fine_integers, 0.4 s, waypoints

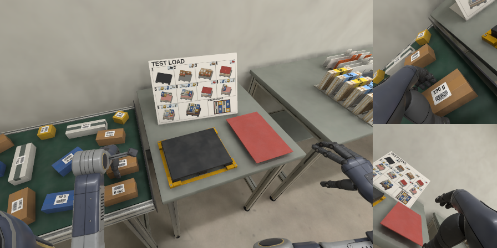R 431 -358 171, 64 30 -71, 64 30 71, 96, tips 15 -12 123, 21 106 124, 4 106 125, -13 107 122, -28 104 102. L 426 317 37, 0 0 -100, -91 -42 0, 74, tips 15 -2 125, 21 -91 126, 3 -91 125, -12 -92 122, -27 -90 109. Base. Camera 112 10 641, 68 9 -73, 12 -99 0
43086,-35824,17150,13792,21753,8998,9600,1496,-1198,12308,2110,10567,12423,397,10621,12529,-1253,10672,12162,-2814,10438,10222,42559,31690,3729,26469,-16853,-17,7419,1485,-194,12458,2109,-9138,12550,343,-9089,12533,-1243,-9191,12178,-2701,-8987,10888,0,0,0

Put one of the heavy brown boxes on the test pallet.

43180,-35772,17133,13791,21752,9002,9600,1494,-1193,12310,2112,10562,12425,394,10616,12531,-1255,10666,12164,-2816,10434,10224,43338,29715,3870,26378,-17001,-9,7437,1496,-167,12460,2105,-9159,12548,347,-9110,12535,-1238,-9231,12168,-2771,-9322,10753,-29,-11,1
